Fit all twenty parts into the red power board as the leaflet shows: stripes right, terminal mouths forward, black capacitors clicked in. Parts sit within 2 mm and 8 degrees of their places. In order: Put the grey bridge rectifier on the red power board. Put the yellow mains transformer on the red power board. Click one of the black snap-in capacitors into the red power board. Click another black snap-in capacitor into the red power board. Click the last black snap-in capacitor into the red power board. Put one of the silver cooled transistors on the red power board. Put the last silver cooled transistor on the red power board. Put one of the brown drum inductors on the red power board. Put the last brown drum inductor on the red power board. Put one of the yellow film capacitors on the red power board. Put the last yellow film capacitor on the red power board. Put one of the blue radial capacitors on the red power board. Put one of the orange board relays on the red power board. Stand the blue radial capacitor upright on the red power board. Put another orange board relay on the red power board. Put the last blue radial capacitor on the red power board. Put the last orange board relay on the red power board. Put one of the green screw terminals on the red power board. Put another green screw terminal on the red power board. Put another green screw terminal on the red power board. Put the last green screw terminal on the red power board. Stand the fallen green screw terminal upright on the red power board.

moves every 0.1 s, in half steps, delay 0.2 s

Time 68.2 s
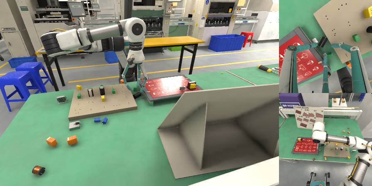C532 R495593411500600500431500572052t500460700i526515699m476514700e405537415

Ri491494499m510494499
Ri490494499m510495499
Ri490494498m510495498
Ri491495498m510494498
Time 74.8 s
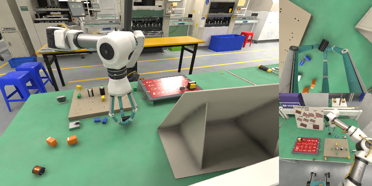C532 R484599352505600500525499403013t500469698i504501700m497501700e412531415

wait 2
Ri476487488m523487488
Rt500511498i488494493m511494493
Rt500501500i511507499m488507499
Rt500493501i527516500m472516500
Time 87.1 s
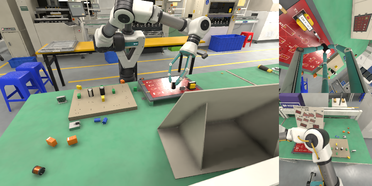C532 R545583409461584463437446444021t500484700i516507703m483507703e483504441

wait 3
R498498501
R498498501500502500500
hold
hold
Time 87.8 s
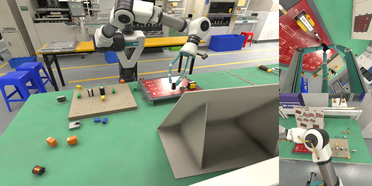C532 R545584409462585463437447444021t500484700i516507703m483507703e483504441

hold
R503504500498500504500
R506508501496500508500
R506508501
hold
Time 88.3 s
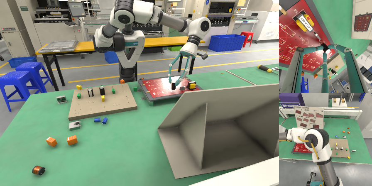C532 R545584409461584463437446444021t500484700i516507703m483507703e483504441

R501500502
R501500502
R501502502
R501504502
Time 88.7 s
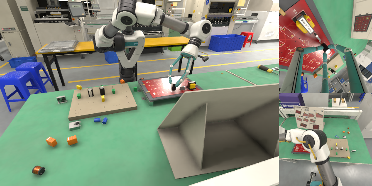C532 R545585409458583462438444445021t500484700i516507703m483507703e486506442

hold
hold
hold
R498498501
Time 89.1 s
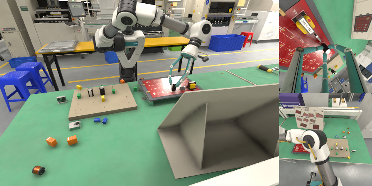C532 R546586409458582462438443445022t500484700i516507703m483507703e486506442

hold
hold
R500500503
R500502503500502500500
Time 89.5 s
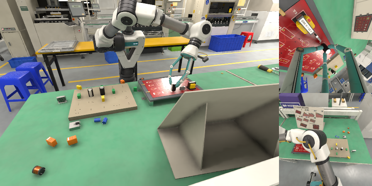C532 R546586409458582462438443445022t500484700i516507703m483507703e486506442

R500504503499502498500
R500506503
R500506503
R500506503
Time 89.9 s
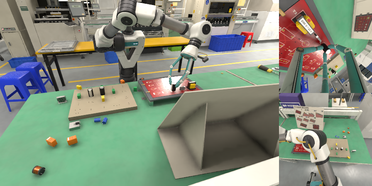C532 R546586409458582462438443446022t500484700i516507703m483507703e486506442

R500508503
R500508503500500500500
R500510503
R500510503
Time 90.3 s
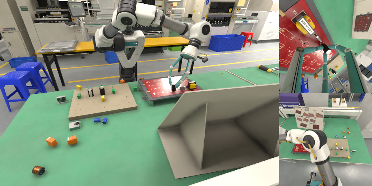C532 R546587409459582462438443446022t500484700i516508703m484508703e486506442

R500510503500500500500
hold
hold
R500506503i491497498m509497498
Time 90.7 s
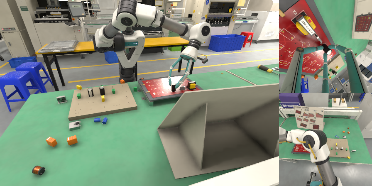C532 R545588409458582461438443446023t500484700i516509703m483509703e486507442

R501508502i497499499m503499499
R501506502t500499500i501500500m499500500
R500498503t500498500i501500500m499500500
R500480503t500497500i502501500m499501500
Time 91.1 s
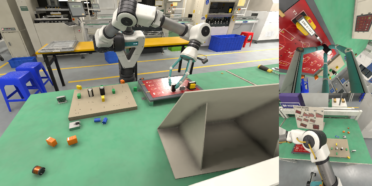C532 R546588409458582461438443446024t500484700i517510703m483510703e486507442

R500460503502500499500t500497500m499501500
R497442500510498490500t500495500i504503499m496503499e473476497
R493432498521494482500t500491500i506504498m494504498e446474480
R486440491537488466500t500494500i503502497m497502497e402480450
